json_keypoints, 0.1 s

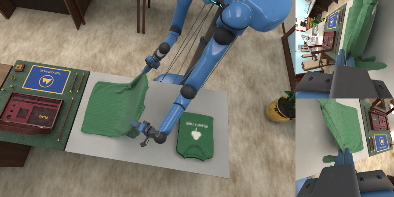R 466 80 318, 69 19 -70, 71 -39 59, 5. L 660 405 304, 49 -70 -52, -49 27 -83, 7. Base. Camera 713 684 1396, -17 -35 -92, -94 35 4
{"right": {"points": [383.6, 57.0, 401.9, 457.5, 84.9, 310.6, 475.5, 74.9, 325.7]}, "left": {"points": [600.9, 489.0, 365.6, 653.5, 408.6, 292.3, 666.7, 401.4, 314.7]}, "base": [0.0, 0.0, 0.000]}

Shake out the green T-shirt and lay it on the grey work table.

{"right": {"points": [387.0, 55.0, 401.0, 462.4, 82.1, 311.1, 476.6, 74.3, 322.8]}, "left": {"points": [604.3, 487.3, 364.6, 656.8, 406.9, 291.4, 669.5, 399.9, 312.8]}, "base": [0.4, -0.2, 0.000]}
